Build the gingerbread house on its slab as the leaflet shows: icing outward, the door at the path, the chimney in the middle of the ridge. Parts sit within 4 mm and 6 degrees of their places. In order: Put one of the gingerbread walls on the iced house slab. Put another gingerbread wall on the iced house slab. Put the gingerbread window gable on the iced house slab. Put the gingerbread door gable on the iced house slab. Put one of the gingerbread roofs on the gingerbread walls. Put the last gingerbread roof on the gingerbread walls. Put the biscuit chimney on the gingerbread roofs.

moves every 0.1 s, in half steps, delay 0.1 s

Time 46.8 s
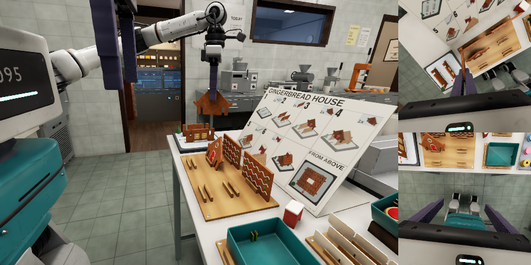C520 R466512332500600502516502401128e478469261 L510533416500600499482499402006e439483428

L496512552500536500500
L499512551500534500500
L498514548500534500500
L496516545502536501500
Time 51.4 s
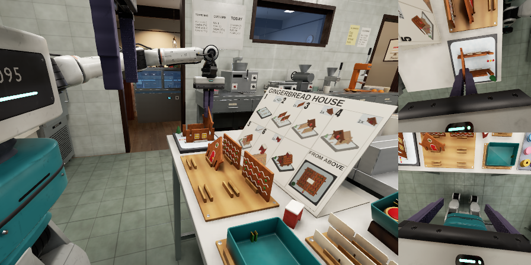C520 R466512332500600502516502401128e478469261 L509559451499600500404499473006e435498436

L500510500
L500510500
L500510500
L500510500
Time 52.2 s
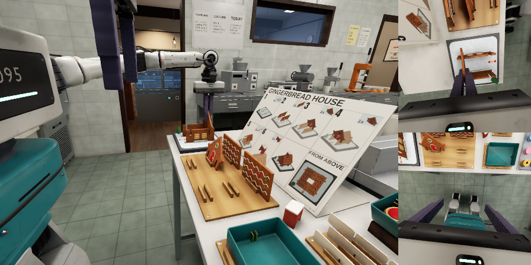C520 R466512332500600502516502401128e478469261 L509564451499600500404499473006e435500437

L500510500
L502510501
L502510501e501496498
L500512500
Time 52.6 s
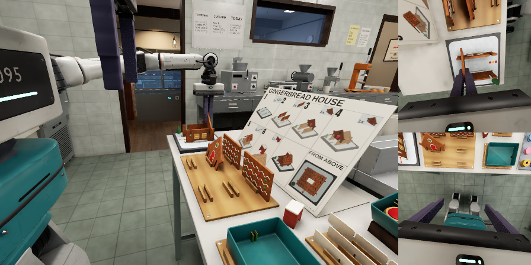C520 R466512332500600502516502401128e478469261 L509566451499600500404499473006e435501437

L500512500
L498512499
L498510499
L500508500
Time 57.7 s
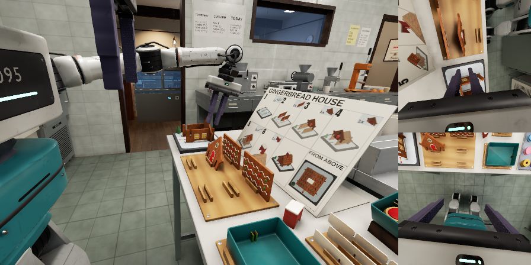C520 R466512332500600502516502401128e478469261 L512559422473596492408471475024e454498419

L507524451498500512500
L506520460
L506514466
L505512468
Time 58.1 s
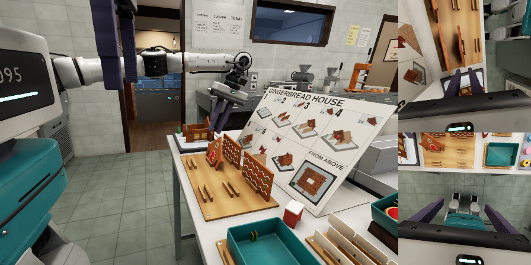C520 R466512332500600502516502401128e478469261 L513564412466594491410465475024e460502412

L505512468
L507512469
L507512469
L504510470
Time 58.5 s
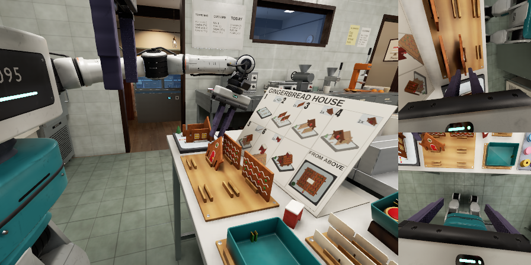C520 R466512332500600502516502401128e478469261 L514567405466594491410465475024e461503411

L504510472
L503512473
L504514478
L502514482
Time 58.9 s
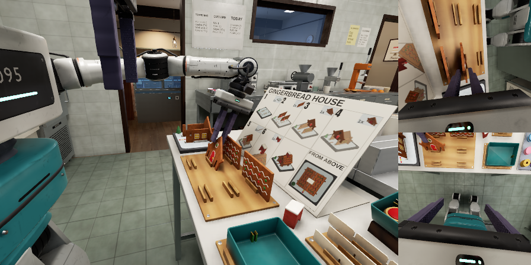C520 R466512332500600502516502401128e478469261 L515569399467594491410465475024e462504409

L500512483
L498510489
L498510493e503496499
L499510497
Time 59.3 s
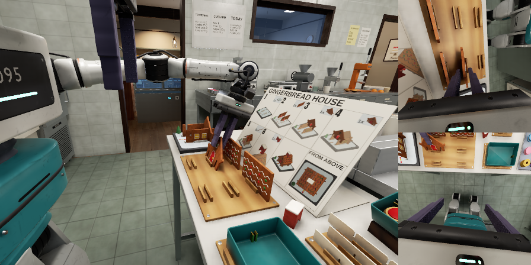C520 R466512332500600502516502401128e478469261 L515572396466594491410465475024e462505409

L499506497
L496506499
L497508501
hold
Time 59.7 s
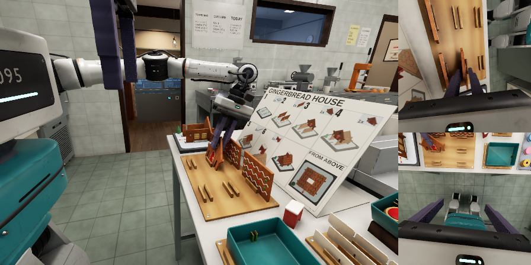C520 R466512332500600502516502401128e477470261 L514574395467594491410465475024e462505409

hold
hold
L498500499500500500495
hold
hold
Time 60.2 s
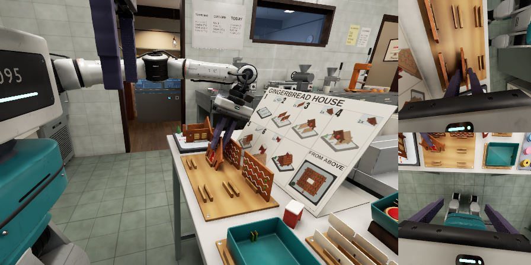C520 R466512332500600502516502401128e477470261 L514574395467594491410465475024e462505410

L502498501500500500495
hold
L501500498500500500496
hold
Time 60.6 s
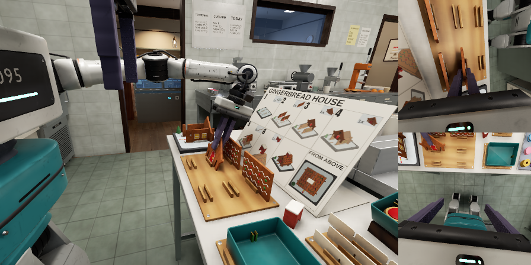C520 R466512332500600502516502401128e477470261 L514574396467594491410465475014e462505409

L500500500500500500497
hold
hold
L500502500500500500500
L500502500500500500497
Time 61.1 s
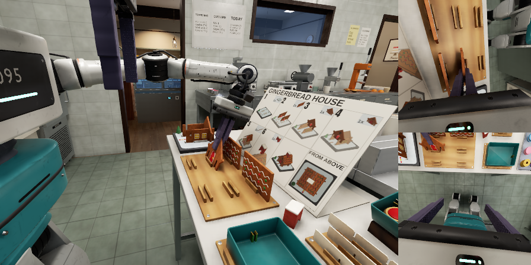C520 R466512332500600502516502401128e477470261 L514574395466594490410465475006e462505409

hold
hold
L500496500501500496505
L500490500502500494500
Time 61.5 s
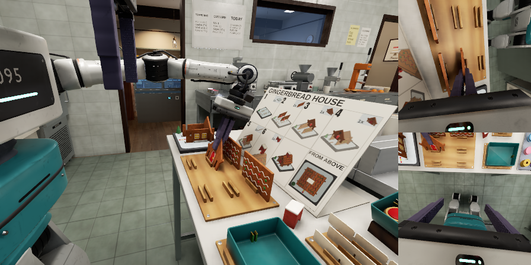C520 R466512332500600502516502401128e477470261 L514574395466594491410465475006e462505409

L500484500501500492500
L498484499501500492500
L498486499501500492500
L498486499502500494500
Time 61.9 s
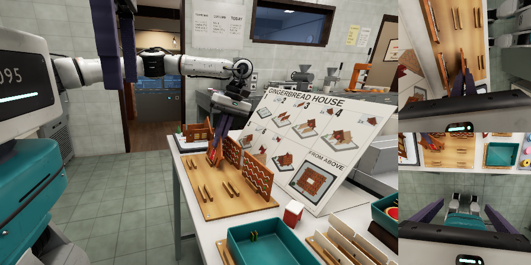C520 R466512332499600502516502401128e478470261 L514571395473596492407471475006e459502414

L498486499502500494500
L496482499503500492500
L491468501503500492500
L485454505501500492500
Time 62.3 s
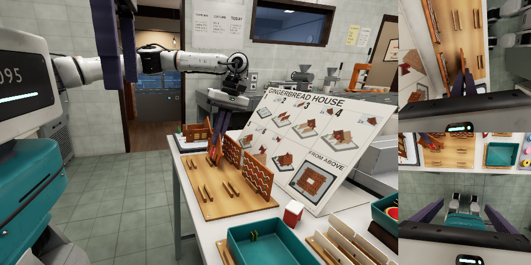C520 R466512332499600502516502401128e478470261 L513567395478597494406477475006e456499417

L480448510501500492500
L478450515503500492500
L477454524503500492500
L475460529503498492500
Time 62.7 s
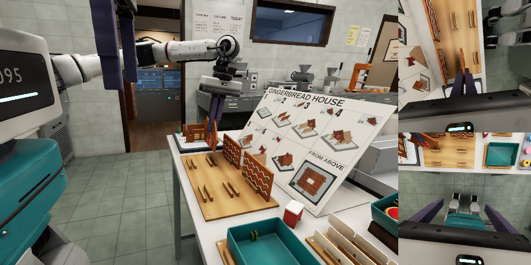C520 R466512332499600502516502401128e478470261 L509556398485599496405484474006e449494424

L475464534501498490500
L476466538501500490500
L476470542503500492500
L476474544503500492500
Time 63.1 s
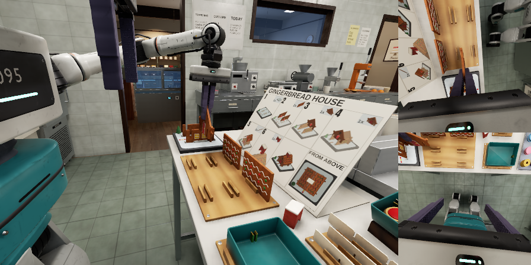C520 R466512332499600502516502401128e478470261 L504548406493600497404492473006e439491432

L474478548503500492500
L474480550503500492500
L475486551
L477490551e469500516
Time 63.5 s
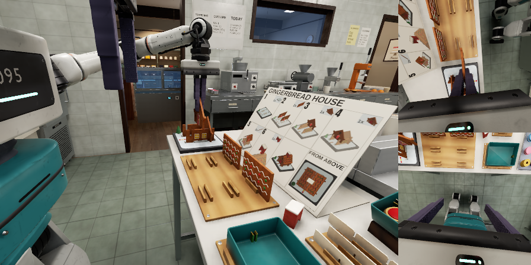C520 R466512332499600502516502401128e478470261 L498543417499600499404499473006e429491438

L477496553e469500514
L477500553
L477504551
L481506548
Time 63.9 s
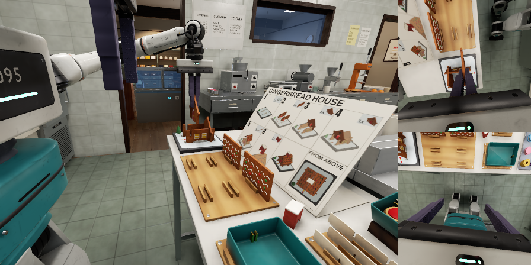C520 R466512332499600502516502401128e478470261 L493543429499600499404498473006e422492442

L481510546
L482514545
L485518541
L487520538
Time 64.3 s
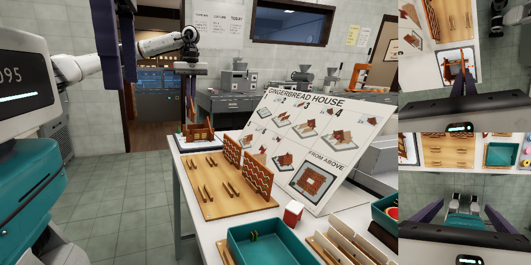C520 R466512332499600502516502401128e478470261 L489545439498600499404498473006e417495444

L490524533
L492526527
L497520514
L499510504
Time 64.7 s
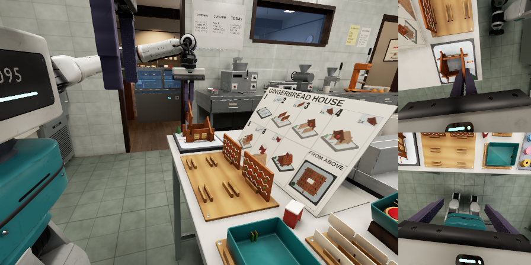C520 R466512332500600502516502401128e478470261 L487551445498600499404498473006e414498446

L500504500503500499500
L500504500
L503506499
L501506498
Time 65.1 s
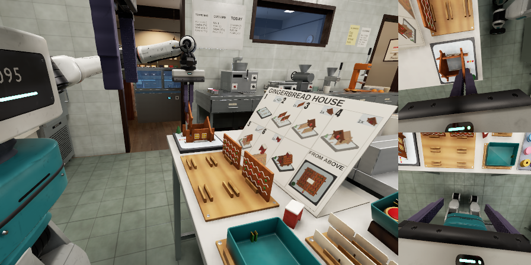C520 R466512332500600502516502401128e478470261 L487552446499600500404499473006e413499446

L501506498
L500506500
hold
hold
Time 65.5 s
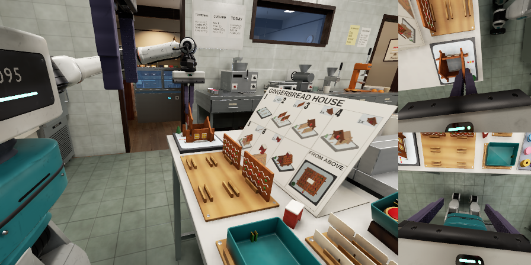C520 R466512332500600502516502401128e478470261 L487553445499600500404499473006e413499446

hold
L500500500
L500502500
L500504500
L498504499
L498504499
L501506498
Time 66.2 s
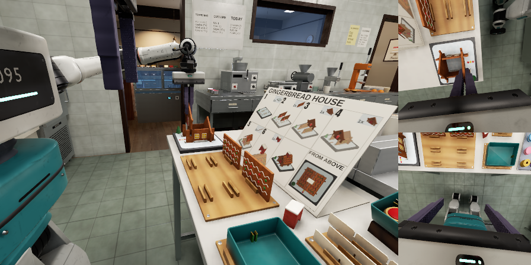C520 R466512332500600502516502401128e478470261 L487554445499600500404499473006e413500446

L501506498
L500504500
L499504502
L500506500
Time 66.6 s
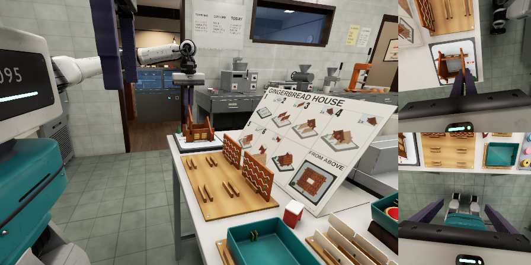C520 R466512332500600502516502401128e478470261 L487555445499600500404499473006e413500446

L500506500
L500506500
L500506500
L499506502
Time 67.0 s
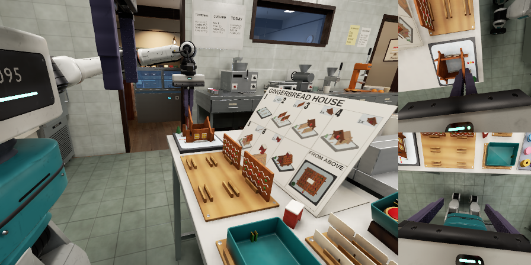C520 R466512332500600502516502401128e478470261 L487557445499600500404499473006e413500446

L499506502
L500504500
L501504498
L501506498
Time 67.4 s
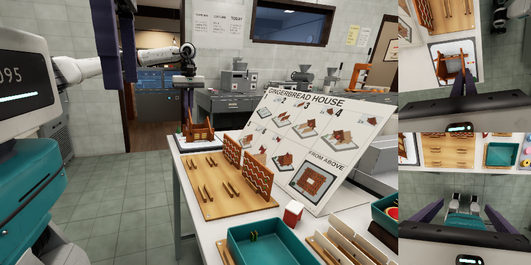C520 R466512332500600502516502401128e478470261 L487558445499600500404499473006e412501447

L500508500
L500508500
L500510500
L500510500
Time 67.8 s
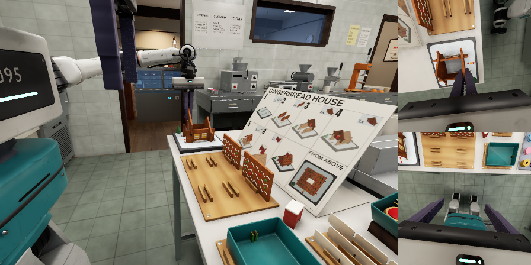C520 R466512332500600502516502401128e478470261 L487559445499600500404499473006e412501447

L500510500
L501512498
L502512501
L502510501
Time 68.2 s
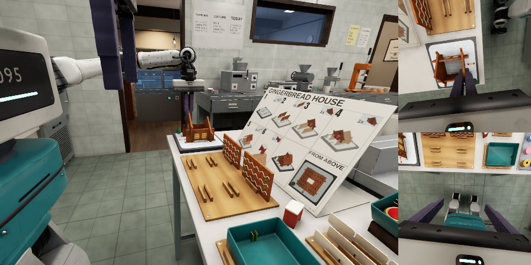C520 R466512332500600502516502401128e478470261 L487562445499600500404499473006e412502447

L500508500
L500510500
L499510502
L500510500
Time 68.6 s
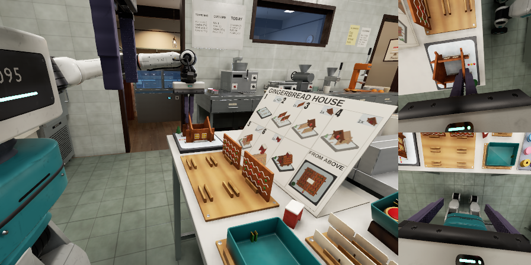C520 R466512332500600502516502401128e478470261 L487564445499600500404499473006e412503447

L498510499
L498510499
L500510500
L500510500
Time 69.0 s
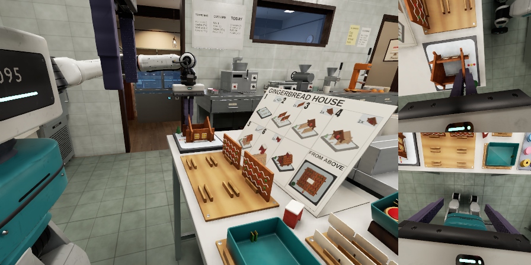C520 R466512332500600502516502401128e478470261 L487567445499600500404499473006e412503447

L500510500
L501512498e500498500
L501510498e498492499
Le500498500
